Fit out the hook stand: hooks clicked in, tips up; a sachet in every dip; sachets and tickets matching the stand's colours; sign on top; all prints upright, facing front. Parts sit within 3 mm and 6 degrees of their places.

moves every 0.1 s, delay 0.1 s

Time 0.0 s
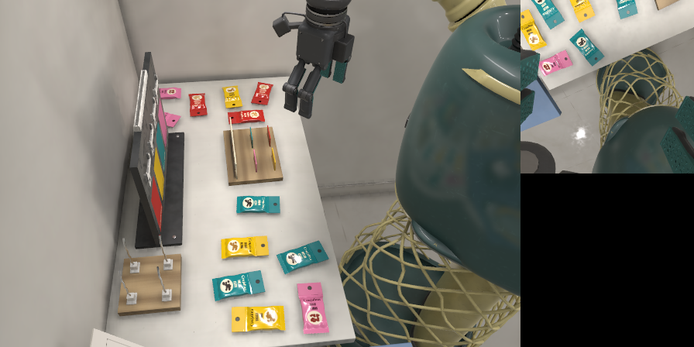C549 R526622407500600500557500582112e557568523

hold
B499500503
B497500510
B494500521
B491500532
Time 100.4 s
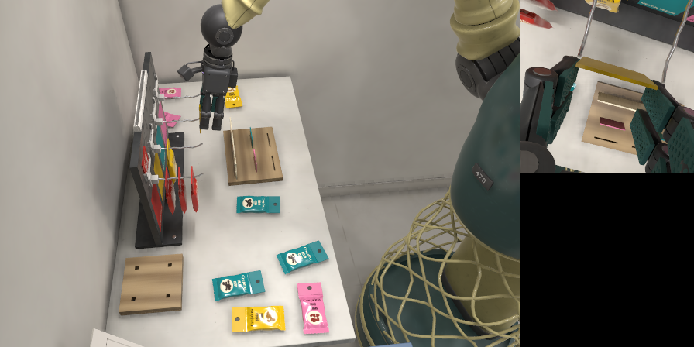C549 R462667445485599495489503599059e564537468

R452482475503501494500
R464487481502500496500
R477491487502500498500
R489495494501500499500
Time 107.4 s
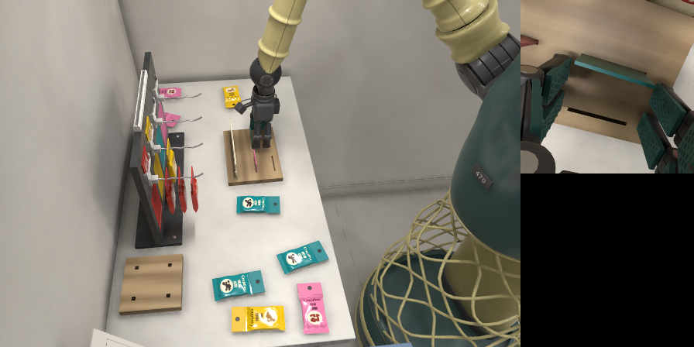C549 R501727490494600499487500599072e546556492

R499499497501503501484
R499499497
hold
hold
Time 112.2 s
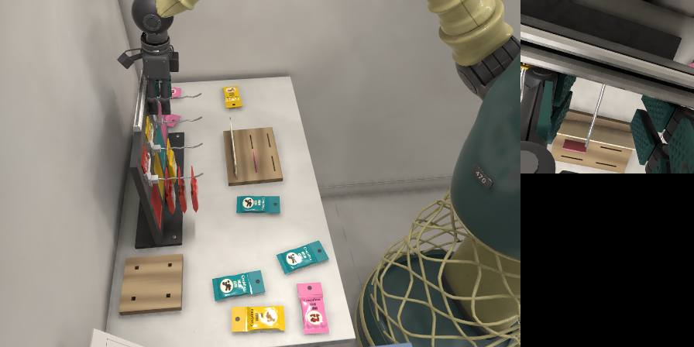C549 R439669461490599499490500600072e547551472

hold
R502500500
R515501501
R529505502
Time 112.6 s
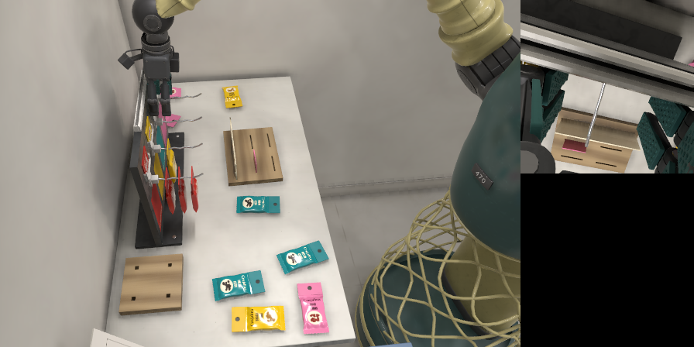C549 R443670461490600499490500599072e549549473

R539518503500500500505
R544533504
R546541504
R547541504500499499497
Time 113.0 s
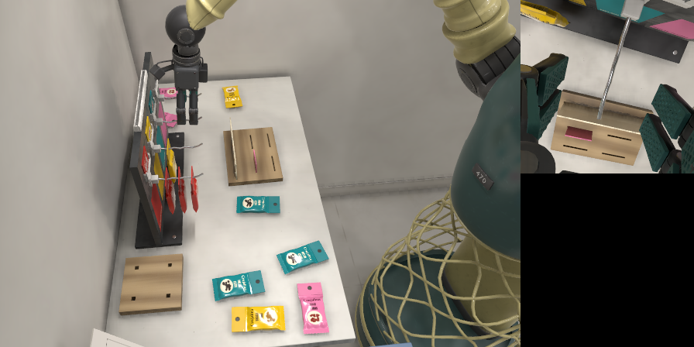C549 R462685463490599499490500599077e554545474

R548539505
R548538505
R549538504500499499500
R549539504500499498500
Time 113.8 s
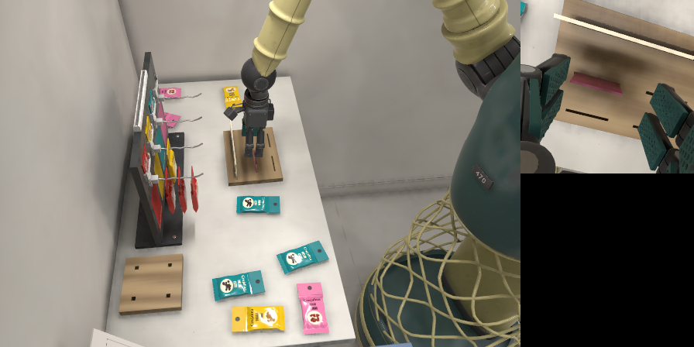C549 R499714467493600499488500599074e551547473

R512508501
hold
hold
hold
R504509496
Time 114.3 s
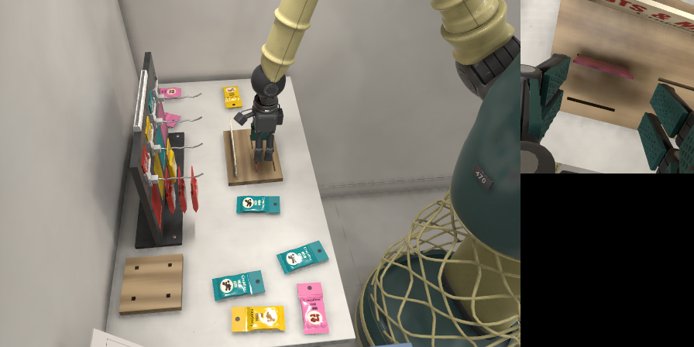C549 R502717467493600499488500599074e551548473

R507518493
R505522495
R502519498
R500512500
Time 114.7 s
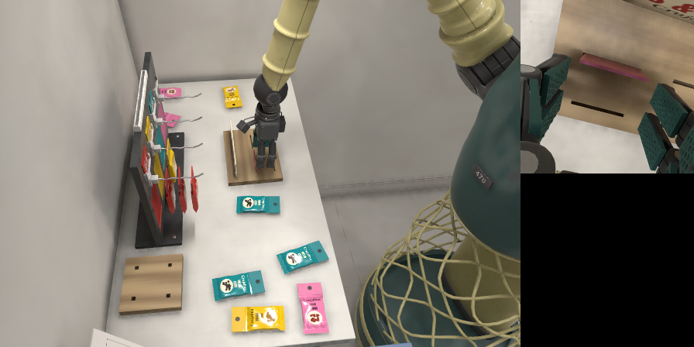C549 R504725465493600499488500599074e545553470

R500505500
R500501499
hold
R500500500500499500482
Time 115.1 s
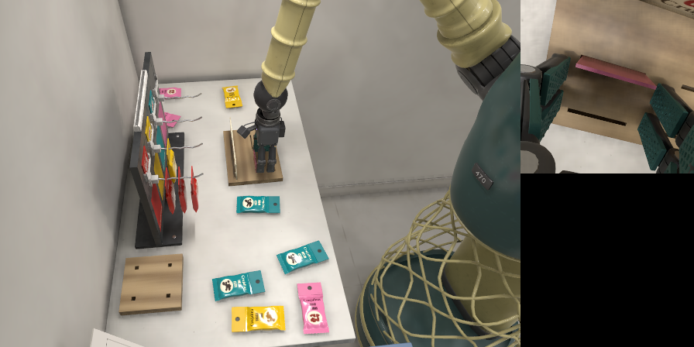C549 R504726465493600499488500599074e544554470

hold
R501500500500500500500
hold
hold
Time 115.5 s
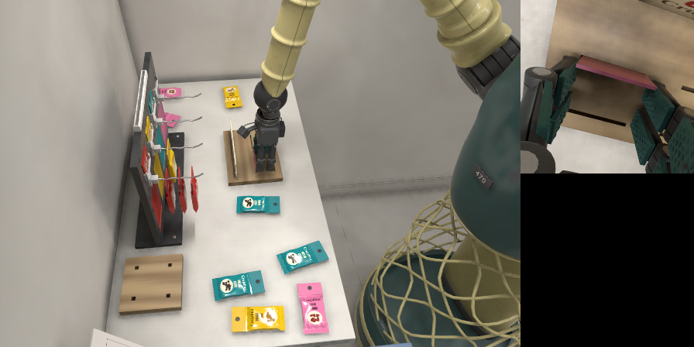C549 R504727465493600499487500599059e544554470

R500500500500500500495
hold
hold
R499486500
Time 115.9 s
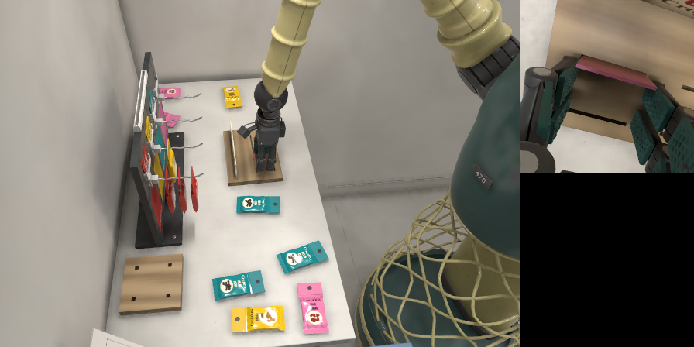C549 R504727465493600499487500599059e544554470

R497472500
R491460503501499498500
R482455506502498497500e526478512
R475452509502498496500e524481514
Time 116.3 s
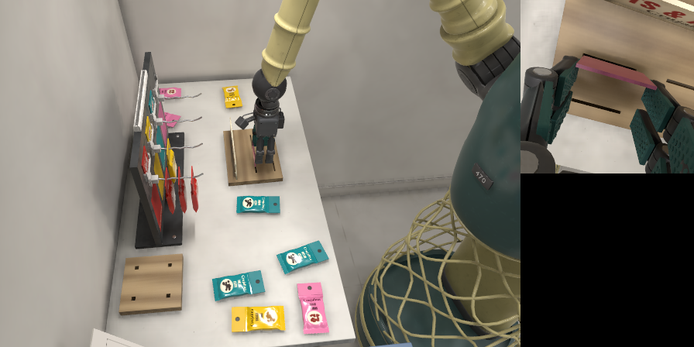C549 R500711467495600500485499599059e554545474

R471451511502498495500e522484512
R470449510502498495500
R469450510502499496500
R466453511502499498500
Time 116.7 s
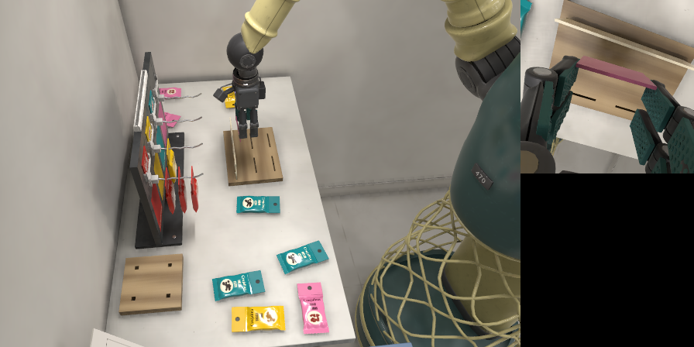C549 R488692471501600502483498599059e562539479

R462457512501499498500
R458461513500500499500
R454466515500501501500
R450473515499502503500
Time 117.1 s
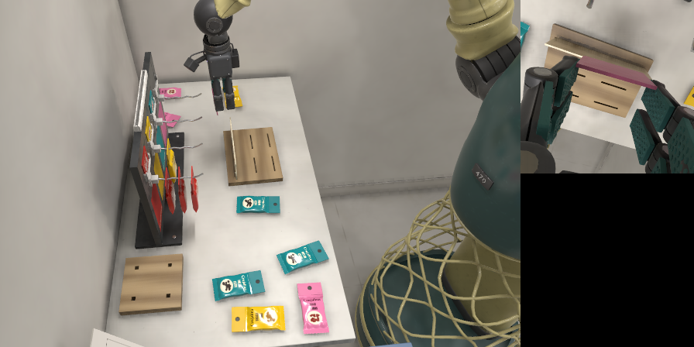C549 R469671477503600503483498598059e562540482

R447478515498503505500
R448482515498504506500
R452485515498504505500
R462488511499503504500
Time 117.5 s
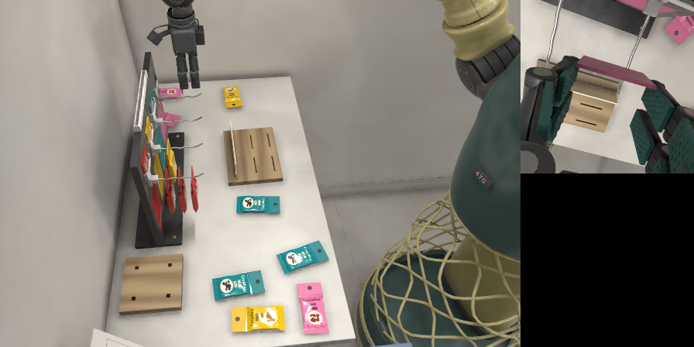C549 R447663484497600500488500599059e554547486

R474493507499502504500
R488496503
hold
hold
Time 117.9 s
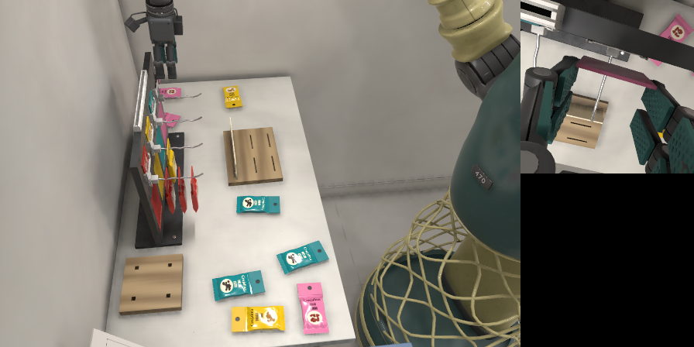C549 R440661486493600499490501599059e551549488

R500500499
R499500499
R495501499500500501500
R491501499
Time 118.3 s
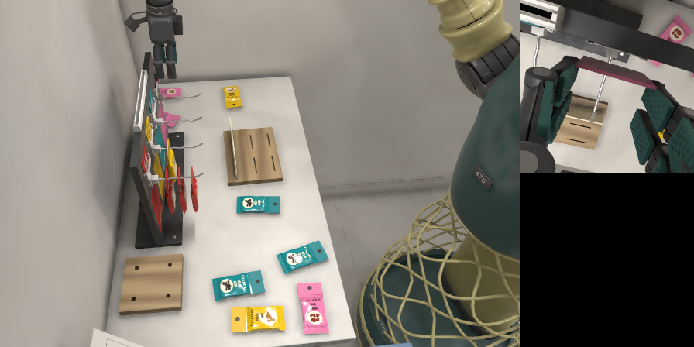C549 R439661486493600499490500599059e551550487

R491501499500500501500
R493502499
R497505499
R500507499
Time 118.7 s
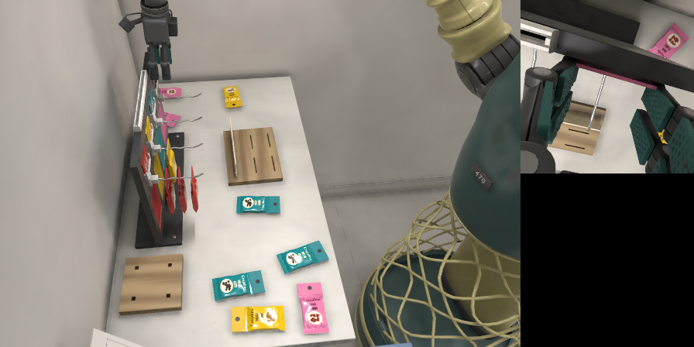C549 R436662486492600499490500599059e548552487

R501510500
R501511500
R500512500
R500511499
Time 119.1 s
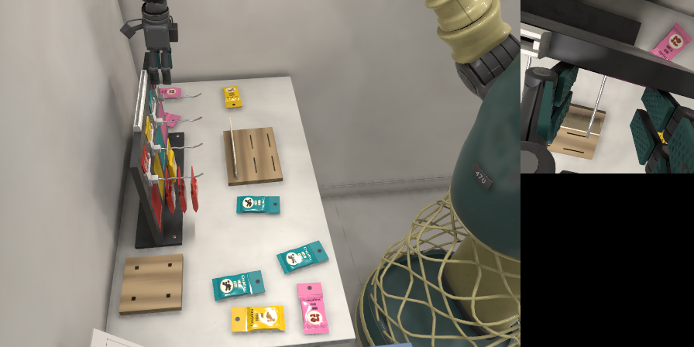C549 R436666486492600499490500599059e547554487

R500506499
hold
R501500500
hold
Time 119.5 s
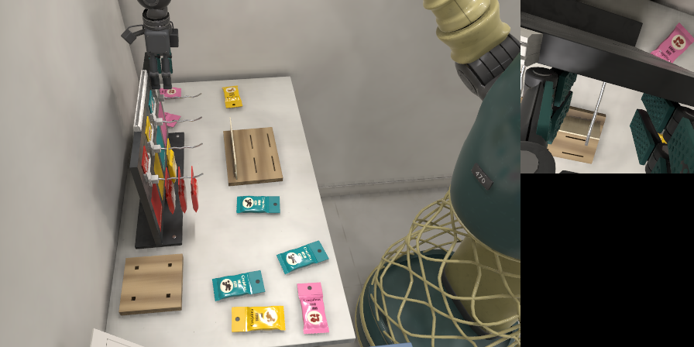C549 R436669486492600499490500599059e546554487

hold
hold
R500500499500500500514
R500500499500500500513
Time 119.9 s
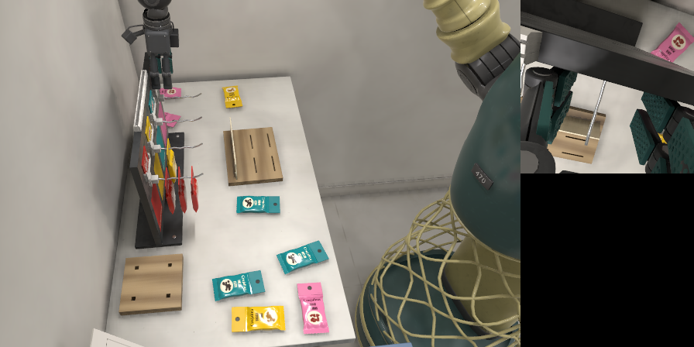C549 R436669486492600499490500599064e546554487

hold
hold
R508499500500501500500
R522499500501505500500
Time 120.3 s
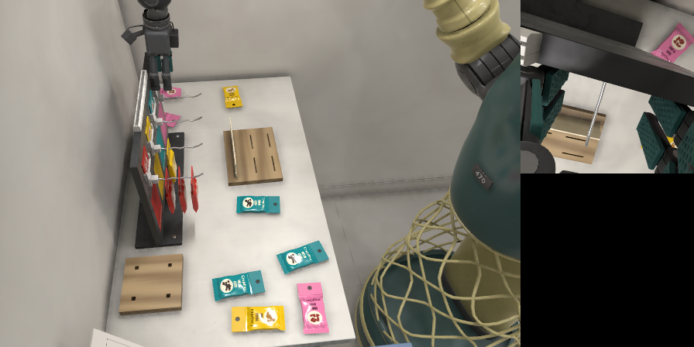C549 R437669486492600499490500600072e547554487

R535501498501512499500e519480491
R542506494501522498500
R543512492501529497500
R542515491501530496500
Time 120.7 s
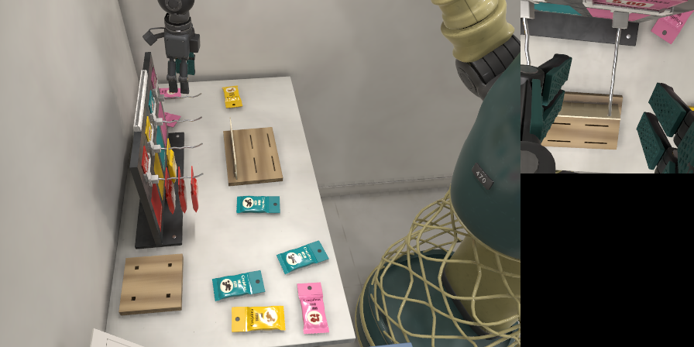C549 R456673483495600503526499597072e555545478

R540516491501530496468
R537517493501531497500
R531520493500531498500
R525524493500530498500
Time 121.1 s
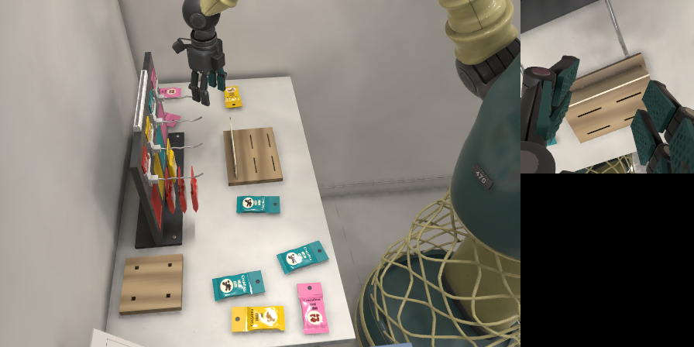C549 R471682480500600504567497574040e557542463

R518529495499530499500
R510534496499530500500
R504537496498530500500
R499539496498530501500
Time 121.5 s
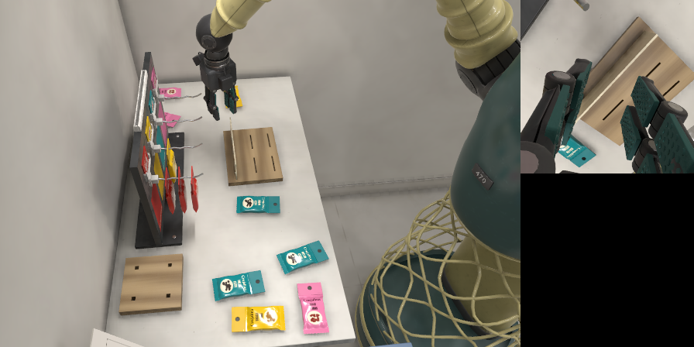C549 R474697478502600501593498537040e551548454

R497535498499526502500
R498526499499519501500
R499515499499511501500
R500506499
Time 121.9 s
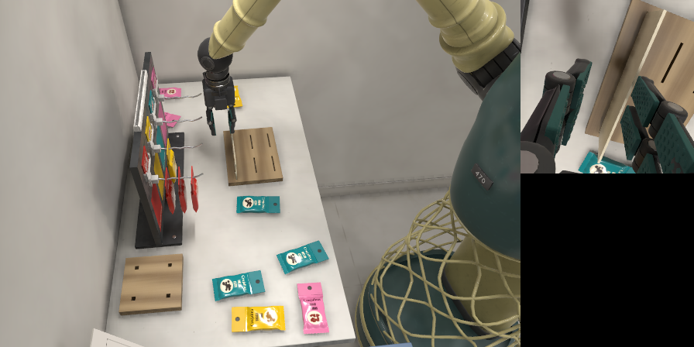C549 R473707478500600500599500513040e543555451

R501501499500501500500
hold
hold
R510504495
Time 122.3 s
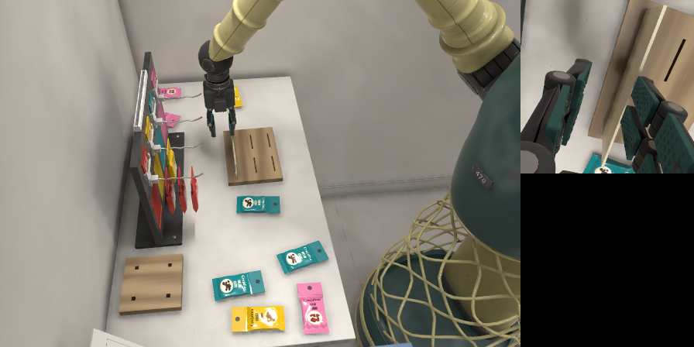C549 R474707478500600500599500512040e543555451

R520509490
R519515490
R513520493
R507522497
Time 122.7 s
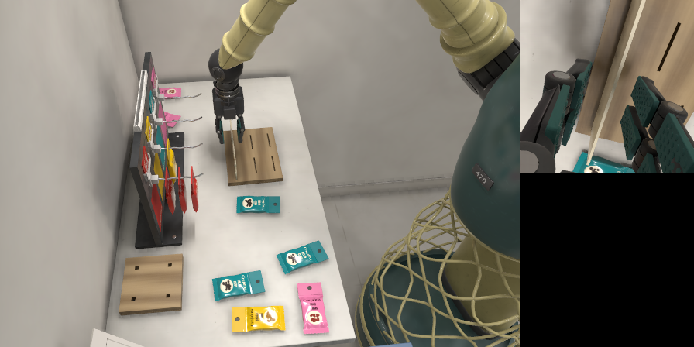C549 R481713474500600500599500512040e543556450

R502520500500500500488
R500511500
R500504499
hold
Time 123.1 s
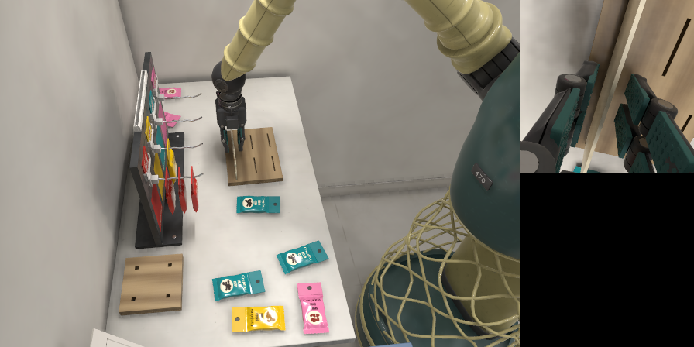C549 R481719474500600500599500512028e540559451

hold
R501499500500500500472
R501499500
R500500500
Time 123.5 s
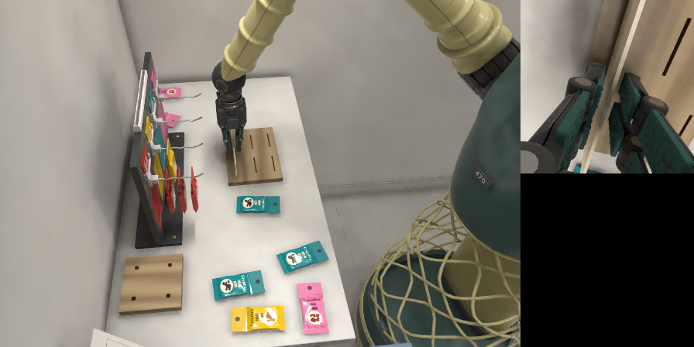C549 R481719474500600500599500512002e540559451

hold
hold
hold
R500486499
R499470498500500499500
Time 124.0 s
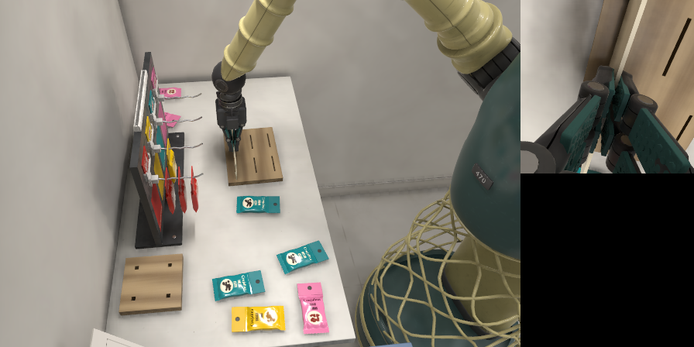C549 R481717474500600500599500512002e541558450

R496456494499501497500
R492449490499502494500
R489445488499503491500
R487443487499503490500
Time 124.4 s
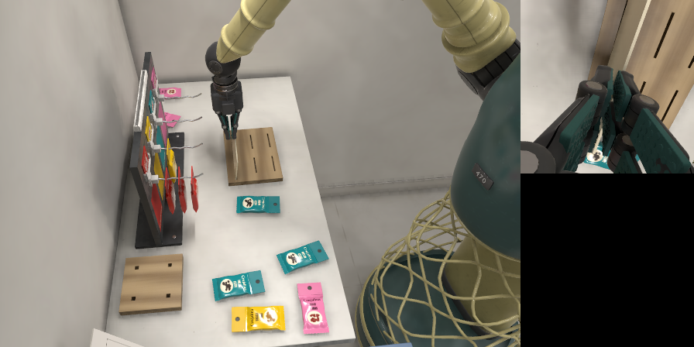C549 R478696471508600499599492510000e550550443

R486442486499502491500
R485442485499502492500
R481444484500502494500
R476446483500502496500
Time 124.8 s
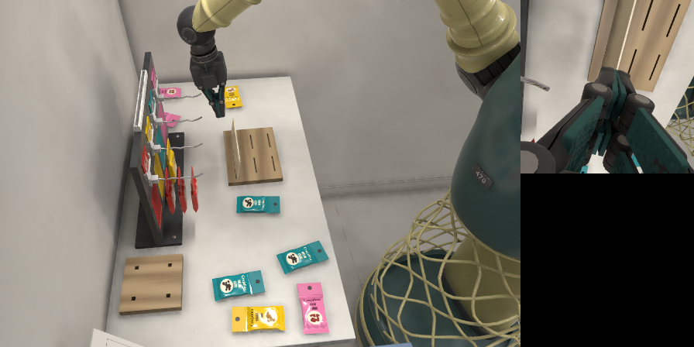C549 R471671464518598497598482507000e556547437

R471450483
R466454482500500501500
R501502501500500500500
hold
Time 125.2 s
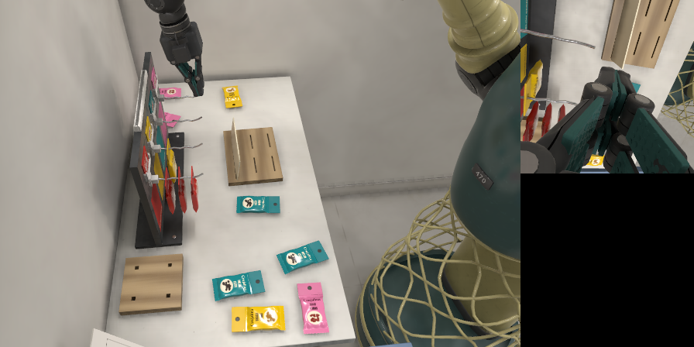C549 R463657459520598497598481506000e556547436

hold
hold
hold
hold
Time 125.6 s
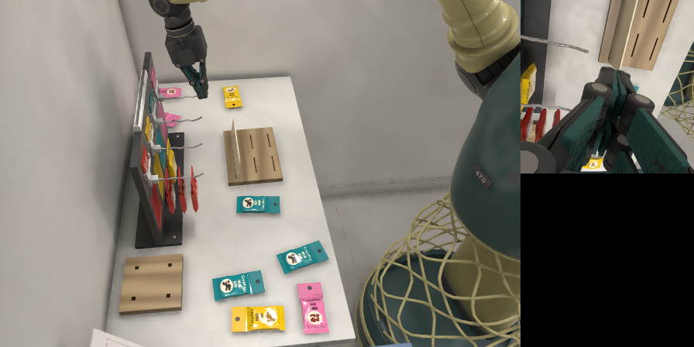C549 R465660461520598497598480506000e556546436

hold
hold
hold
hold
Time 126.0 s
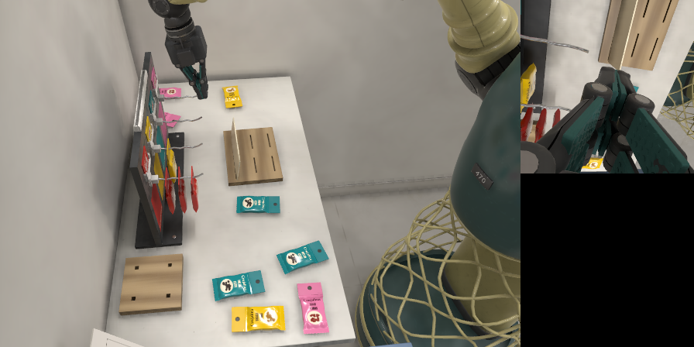C549 R465660461520598497598480506000e556546436

R502502500500500500540
R509512504499499502500
R517525509498498505500
R524538514496497508500
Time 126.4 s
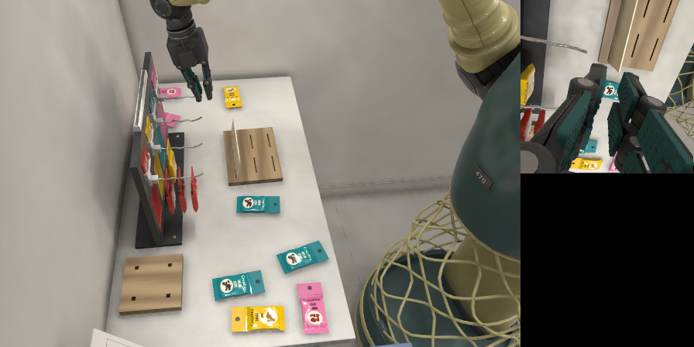C549 R468664462518598496598482507038e557545438

R528546517496497510500
R527552518497497511500
R523555517499498512500
R518555515500499513500
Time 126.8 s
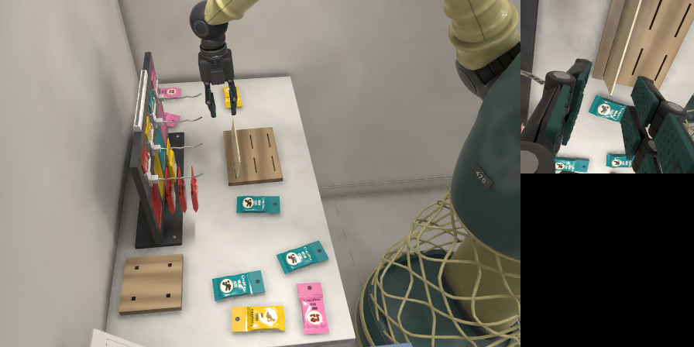C549 R480688470501600492599500512040e557543451

R516553514501500512500
R512540511501500510500
R507527507501500507500
R504513503
